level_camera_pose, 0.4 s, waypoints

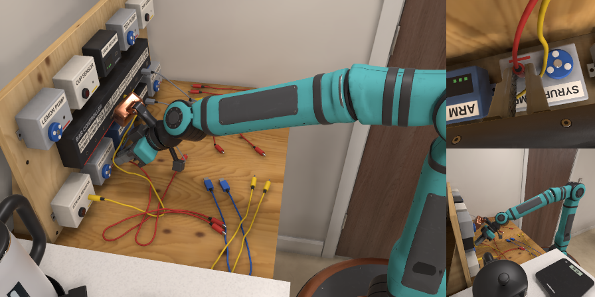R -258 682 772, -78 61 15, -19 -1 -98, 12. Camera 738, -1 65 76, 100 1 0
R435670443422561515481499402012

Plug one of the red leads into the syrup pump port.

R434671443422560515482500402000
